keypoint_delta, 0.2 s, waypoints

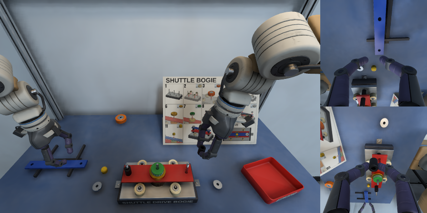R 124 341 259, -21 98 0, 2 0 -100, 13, tips 0 -16 145, 0 14 146. L -316 409 280, 12 99 1, -2 -1 100, 24, tips 0 21 144, 0 -19 145. Base. Camera 506, 0 59 81, 100 0 0

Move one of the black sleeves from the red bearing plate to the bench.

R550580530500500487500500513t500509497i500486495 L594460481492500506492500490t500503502i500495502 B501500500
